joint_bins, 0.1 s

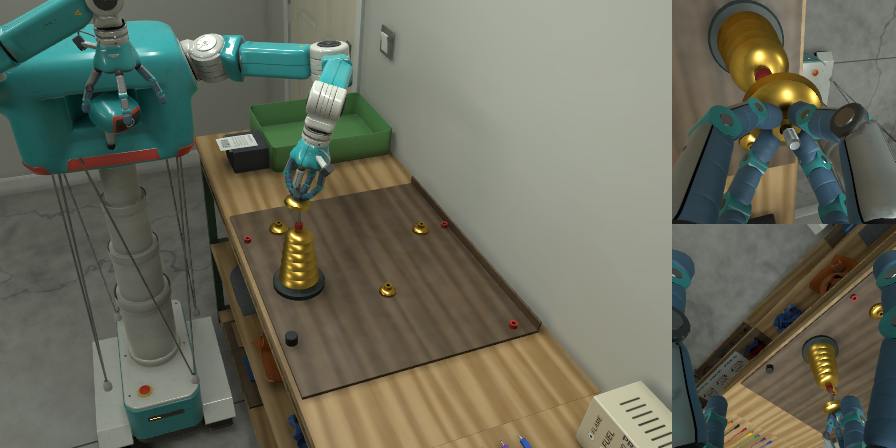R joints 113 16 -50 74 106 -115 0, 351 51 453, 0 0 -100, 0 100 0, 126, tips 0 -73 123, 72 0 123, 0 72 123, -72 0 123. L joints 73 75 -60 85 -72 89 -17, 497 372 268, 1 -25 -97, 72 -67 18, 12, tips 0 13 124, 11 0 123, 0 -12 122, -14 0 123. Torso joints 533. Base. Camera 1544 53 998, -75 29 -60, 34 94 3

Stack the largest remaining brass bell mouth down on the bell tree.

128 128 128 128 128 128 128 255 128 128 128 128 128 128 128 128 128 128 128 128 118 129 132 124 137 120 118 0 128 128 128 129 129 129 128 127 128 128 129 128 128 128 128 128
